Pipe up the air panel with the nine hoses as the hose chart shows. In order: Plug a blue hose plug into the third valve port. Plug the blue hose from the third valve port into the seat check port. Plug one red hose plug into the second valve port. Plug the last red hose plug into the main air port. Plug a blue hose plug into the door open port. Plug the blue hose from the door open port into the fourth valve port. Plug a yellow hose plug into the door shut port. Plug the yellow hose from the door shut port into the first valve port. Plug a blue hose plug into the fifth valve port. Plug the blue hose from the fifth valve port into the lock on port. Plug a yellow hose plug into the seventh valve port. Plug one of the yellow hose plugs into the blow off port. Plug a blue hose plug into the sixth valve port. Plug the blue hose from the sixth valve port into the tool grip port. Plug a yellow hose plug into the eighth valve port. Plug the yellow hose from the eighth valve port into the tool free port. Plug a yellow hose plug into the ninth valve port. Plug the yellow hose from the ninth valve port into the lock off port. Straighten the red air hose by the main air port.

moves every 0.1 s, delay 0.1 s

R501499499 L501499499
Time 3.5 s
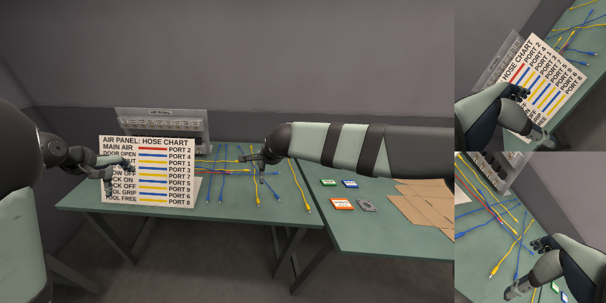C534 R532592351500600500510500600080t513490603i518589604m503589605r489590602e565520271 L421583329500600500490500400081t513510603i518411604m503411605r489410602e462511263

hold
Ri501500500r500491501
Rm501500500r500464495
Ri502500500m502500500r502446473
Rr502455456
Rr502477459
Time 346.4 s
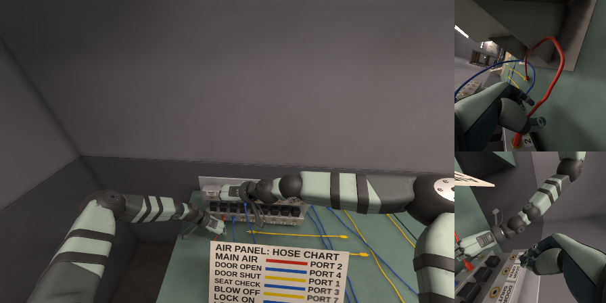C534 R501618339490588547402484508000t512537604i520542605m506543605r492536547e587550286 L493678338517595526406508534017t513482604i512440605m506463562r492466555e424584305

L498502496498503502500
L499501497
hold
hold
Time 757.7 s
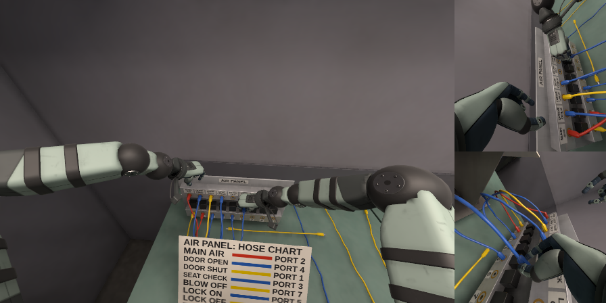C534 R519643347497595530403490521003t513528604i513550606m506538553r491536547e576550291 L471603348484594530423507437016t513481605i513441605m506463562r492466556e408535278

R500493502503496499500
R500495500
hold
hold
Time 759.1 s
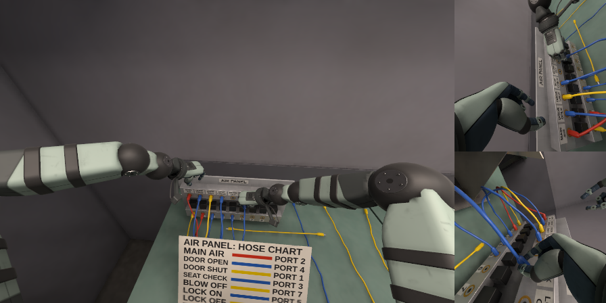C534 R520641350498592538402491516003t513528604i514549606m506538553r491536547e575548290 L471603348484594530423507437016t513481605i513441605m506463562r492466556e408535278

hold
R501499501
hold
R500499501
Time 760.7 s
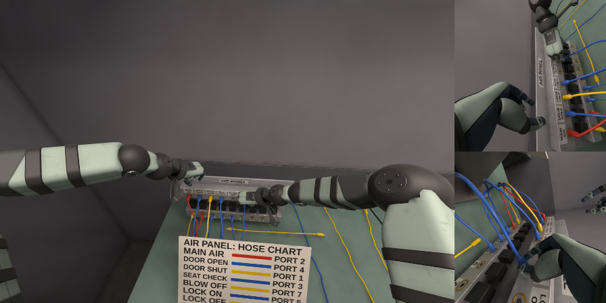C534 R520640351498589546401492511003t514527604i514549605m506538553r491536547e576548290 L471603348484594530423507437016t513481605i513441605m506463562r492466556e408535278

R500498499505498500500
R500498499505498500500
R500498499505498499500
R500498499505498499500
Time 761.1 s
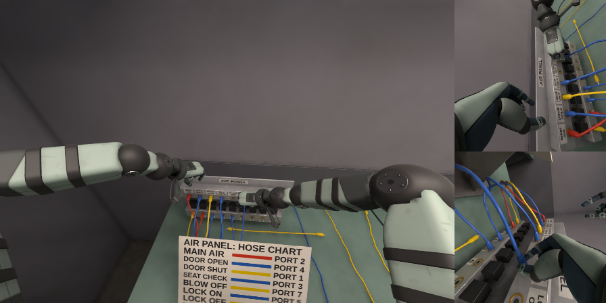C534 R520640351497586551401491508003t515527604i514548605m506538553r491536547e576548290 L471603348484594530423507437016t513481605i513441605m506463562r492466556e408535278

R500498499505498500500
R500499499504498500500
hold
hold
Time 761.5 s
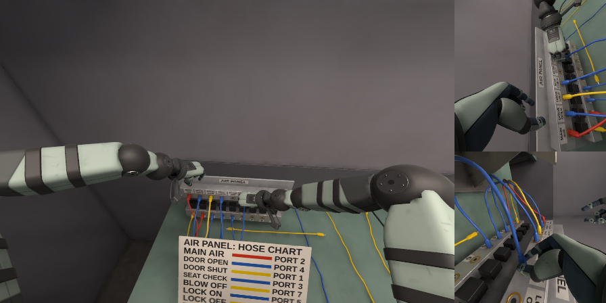C534 R520640352496583556400492505003t515527604i514548605m506538553r491536547e577549290 L471603348484594530423507437016t513481605i513441605m506463562r492466556e408535278

hold
Rt498517494i502483493
Rt499527488i504474486m500500501
Rt501531484i506470482
Rt501531484
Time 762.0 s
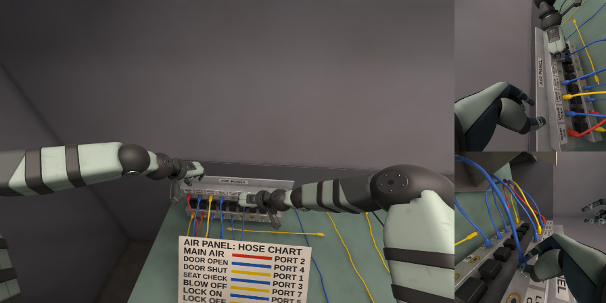C534 R520640352496583556400492505002t515528604i513548605m506538553r491536547e577549290 L471603348484594530423507437016t513481605i513441605m506463562r492466556e408535278

Ri506469482
R501499500t500530485m500500499
Ri507469481
R501499501
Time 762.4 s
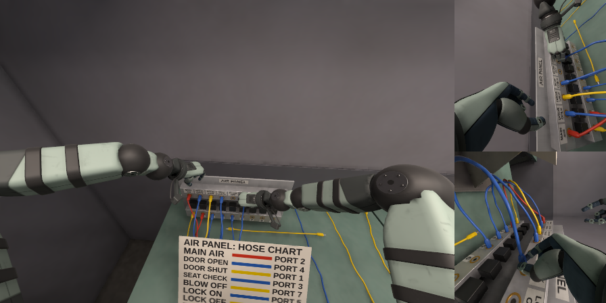C534 R520640352496583556400492505001t515529604i514549605m506538553r491536547e577549290 L471603348484594530423507437016t513481605i513441605m506463562r492466556e408535278

R501499502
R501499502
R501499502
R502499503
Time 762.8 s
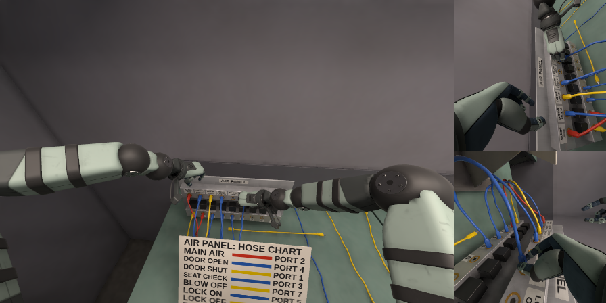C534 R520640352496583556400492505001t515529604i513548605m506538552r491536547e577549290 L471603348484594530423507437016t513481605i513441605m506463562r492466556e408535278

R502500503
R501500503
R502499503
R502499504t499530485
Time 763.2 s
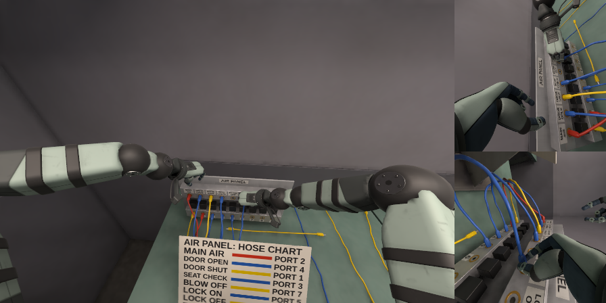C534 R520640353496583556400492505001t515529604i513548605m506538552r491536547e577549291 L471603348484594530423507437016t513481605i513441605m506463562r492466556e408535278

hold
R502500505
hold
R502499506
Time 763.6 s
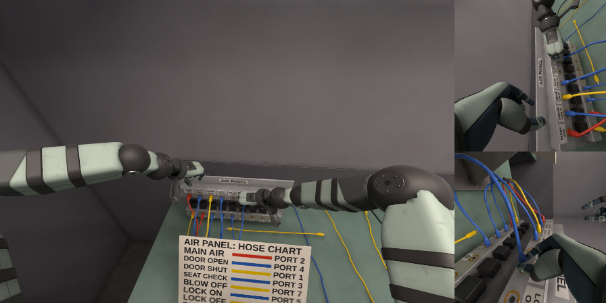C534 R520640354495583556400492504001t515529604i513548605m506538552r491536547e576550291 L472603348484594530423507437016t513481605i513441605m506463562r492466556e408535279

hold
R503500507t498530485
R503500507
R503499508
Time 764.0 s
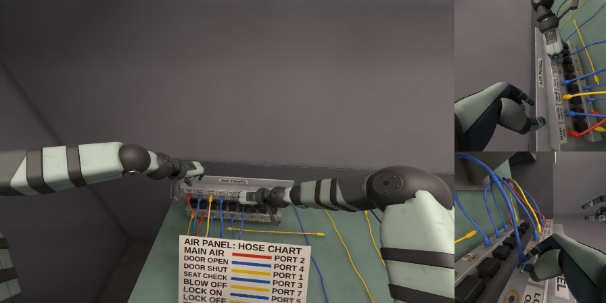C534 R520640355495583556400491504001t516529604i513548605m506538552r491536547e576550292 L472603348484594530423507437016t513481605i513441605m506463562r492466556e408535279

hold
R503500507
R503500506
Rt497530485i507468481
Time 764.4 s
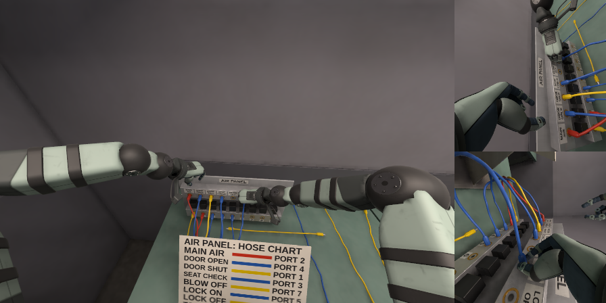C534 R520639355495583556400491504001t516529604i513548605m506538552r491536547e576550292 L472603349484594530423507437016t513481605i513441605m506463562r492466556e408535279

R503500506
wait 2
R503500505t495527487i506471483
R503500504t494525489i505473485
R502500502t494523490i505474486
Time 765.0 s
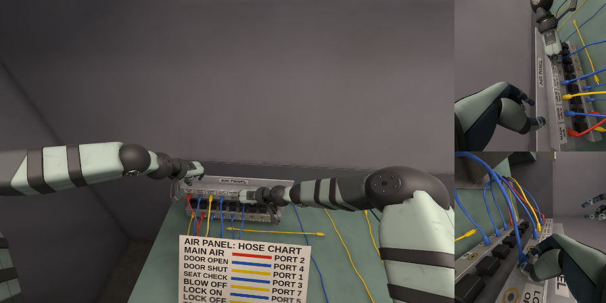C534 R520639356495583556400491504001t515529604i513548605m506538552r491536547e576550292 L472603349484594530423507437016t513481605i513441605m506463562r492466556e408535279

R502500501t494522491i504475487
R502500501t494521491i504476488
R501500500
R501500498t494520492i503477489
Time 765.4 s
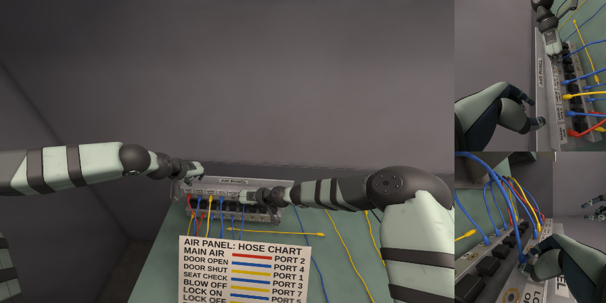C534 R520639355495583556400491505002t514528604i514548605m506538552r491536547e576550291 L472603348484594530423507437016t513481605i513441605m506463562r492466556e408535279

R501500497
R501500497
R500500496
R500500494
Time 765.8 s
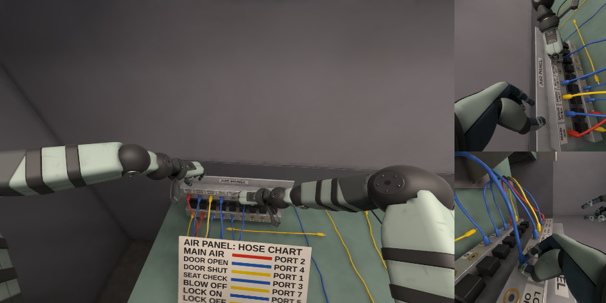C534 R520639354496582556401491505002t512528604i514549606m506538552r491536547e576549290 L471603348484594530423507437016t513481605i513441605m506463562r492466556e408535278

R500499494
R500499495t498520492i503478489
R500499495
Rt504516494
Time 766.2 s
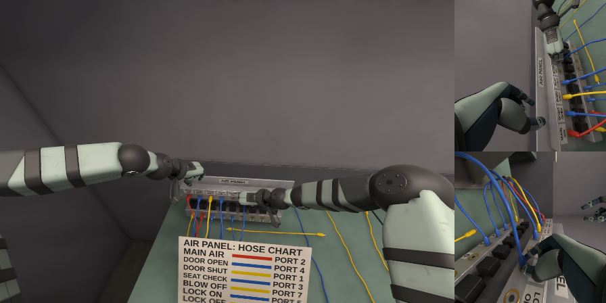C534 R520639353496582557401491505000t507531603i515548605m506538552r491536547e576549289 L471603348484594530423507437016t513481605i513441605m506463562r492466556e408535277

hold
R501499498500500500500t507516494
hold
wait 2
R501499499500500500500 L501496498
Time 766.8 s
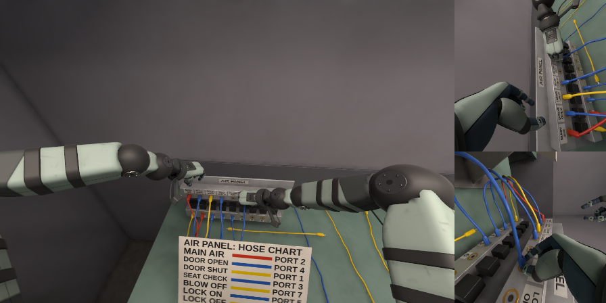C534 R520639353496582557401492506000t508531603i514548605m506538552r491536547e577549290 L471603348484594530423507437016t513481605i513441605m506463562r492466556e408535277

hold
R501499498t507516494
L501500499
R501499499 L501497499
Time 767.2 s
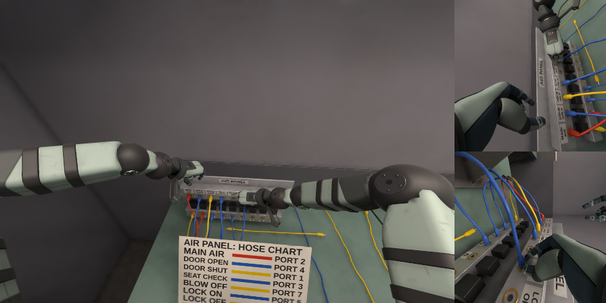C534 R520639354496582557401492506000t509531603i514547605m506538552r491536547e576549290 L472602348484594530423507437016t513481605i513441605m506463562r492466556e408535277

hold
hold
Rt507516494i503481491
Rt504511497i502490496m500500501
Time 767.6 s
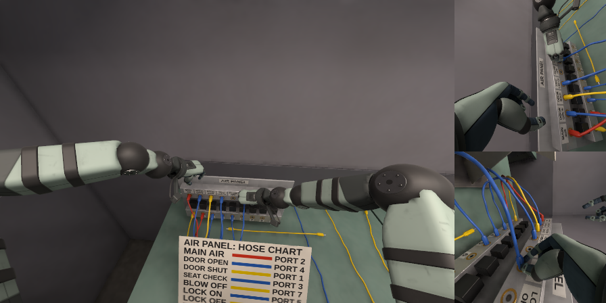C534 R520638354496582557401491506000t510533603i514543604m506538552r491536547e576548290 L472601348484594530423507437016t513481605i513441605m506463562r492466556e408534277

Rt503504499i500495498m500500502r500500501
Rt503501500i500497499r500499502
Rt502499500i499499499m500499503r500499503
Rt503493501i500506501m500500502r500499504
Rt503487502i499513502m500499506r500499505
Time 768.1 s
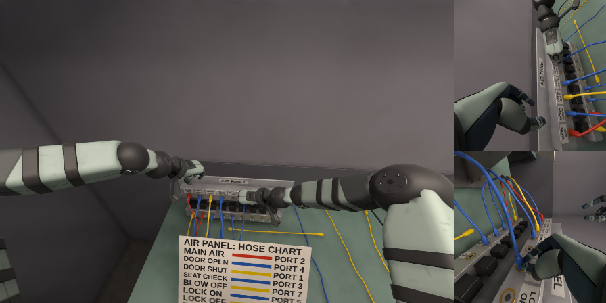C534 R520638354496582557401491506000t510534603i514544604m506537554r491535549e576548290 L472602348484594530423507437016t513481605i513441605m506463562r492466556e408534278

Rt503486502i499515502m500500504r500499505
Rt502487501i499514500r500499504
Rt500494500i499507499m500500502
Rt500498500i500502500r500500501
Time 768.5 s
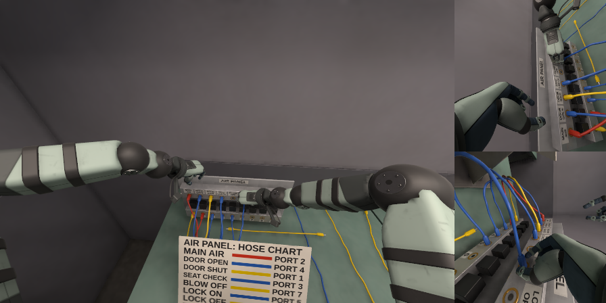C534 R520639354496582557401492506014t513521604i513558606m506537559r492534555e576549290 L472602348484594530423507437016t513481605i513441605m506463562r492466556e408534277

R500499498i500499500m500500503
hold
hold
hold
hold
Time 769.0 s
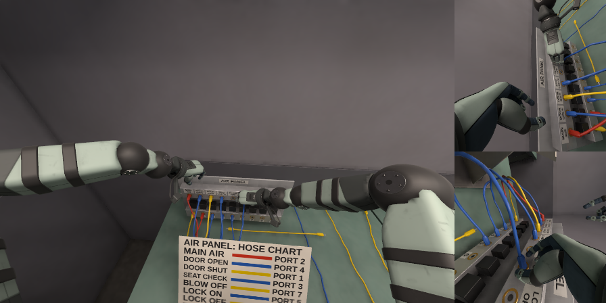C534 R520639354496582557401492506017t513519604i513560605m506537562r492534556e576549290 L472601348484594530423507437016t513481605i513441605m506463562r492466556e408534277

hold
R500497499
R500495499499499500500
hold
hold
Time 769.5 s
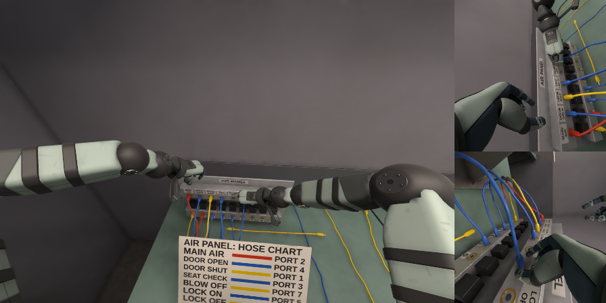C534 R520638354496583556400492505017t513519604i513560605m506537563r492534556e576548290 L472602348484594530423507437016t513481605i513441605m506463562r492466556e408534277

hold
R500495493 L501502499500499500500
R500490487 L500505499500498500500
R501483486500501500500 L500504498500497500500
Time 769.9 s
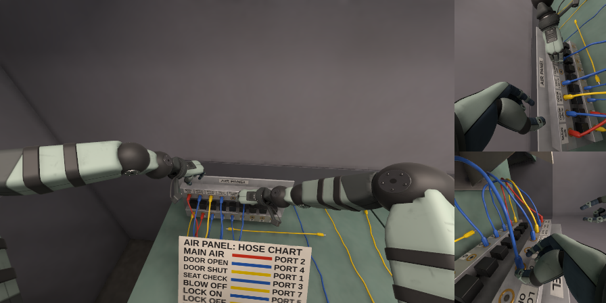C534 R520636351496583556400492505017t513519604i513560605m506537563r492534556e577546288 L471603348484594530423507436016t513481605i513441605m506463562r492466556e408534278

R502477488499504501500 L500501499500496500500
R504473489498508502500 L499499499500495500500
R507472491496512502500 L499499500499494500500
R509473492496515502500 L499499500499494499500
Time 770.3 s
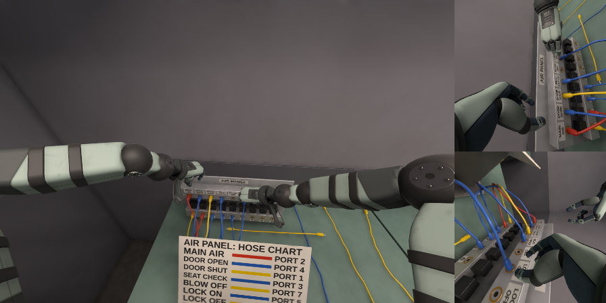C534 R521627348499584555401490513017t513519604i513560605m506537563r492534556e578539284 L471603348482594528427507432016t513481605i513441605m506463562r492466556e409534278

R510476493496516503500 L499499500499494499500
R510480495496515503500 L499500500499493499500
R511483497495515503500 L500499500500493500500
R511486498495515503500 L500499500500494500500
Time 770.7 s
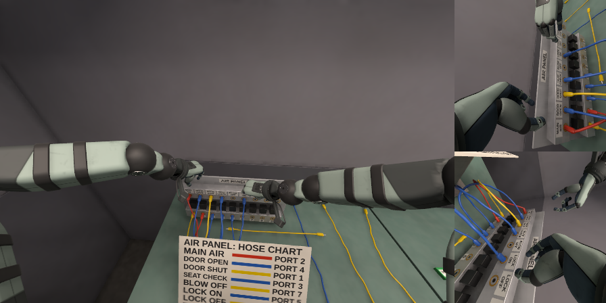C534 R525618346507587548407488535017t513519604i513560605m506537563r492534556e579530277 L470603349481595525434507425016t513481605i513441605m506463562r492466556e411533279

R510488498496515502500 L499499500499494499500
R509489499496515502500 L499499500499494499500
R509489499496515503500 L498500500499494499500
R509490499496515503500 L498500500499494500500
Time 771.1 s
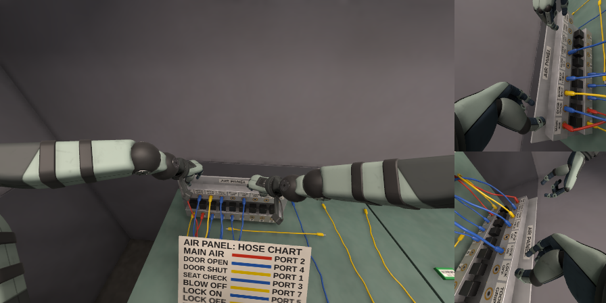C534 R530613345514591540418488556017t513519604i513560605m506537563r492534556e577525272 L470603349480595522441507419016t513481605i513441605m506463562r492466556e414531280

R509491499496515502500 L499500500499493500500
R510492500495516502500 L500499500500493500500
R510492500495516503500e495496497 L499499500500494499500
R509493500496515503500 L499499500499494499500
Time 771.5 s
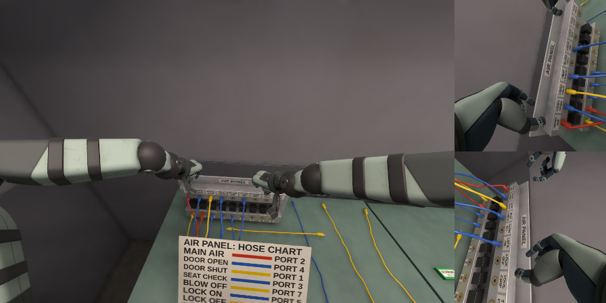C534 R534610345518594530433489574017t513519604i513560605m506537563r492534556e574521269 L469603349479596519450506414016t513481605i513441605m506463562r492466556e417530280

R509495501496514502500 L499500500499494499500
R508497501496513502500 L499500499500494500500
R507497501497511502500 L499500499500495500500
R505498500498508501500 L500499499500497500500
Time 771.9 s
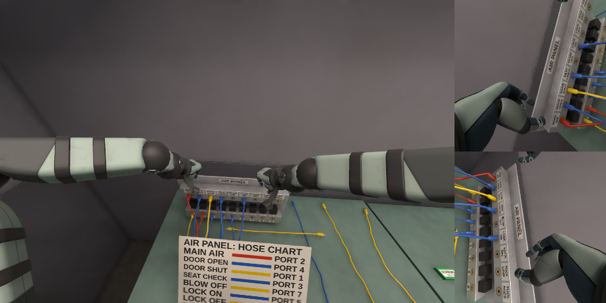C534 R537608346520596521450492586017t513519604i513560605m506537563r492534556e572520268 L468603350478596516457506410016t513481605i513441605m506463562r492466556e419529281

R504499500499506501500 L500499499499498500500
L500499499
hold
R500499499
